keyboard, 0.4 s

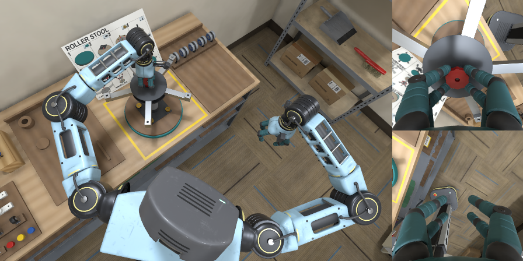R 337 735 262, 1 100 0, 95 -1 -31, 36, tips 19 -26 131, 19 26 131, -19 26 131, -19 -26 131. L -127 781 503, -1 100 1, -2 1 -100, 21, tips 19 18 130, 19 -19 130, -19 -20 130, -19 20 130. Base. Camera 1861, 8 93 35, 100 -9 0

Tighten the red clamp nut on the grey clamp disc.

R> x1 L> a1 i1 q41 z8 thumb 1 10 2 index 0 -17 5 middle 0 -17 5 ring 0 16 3
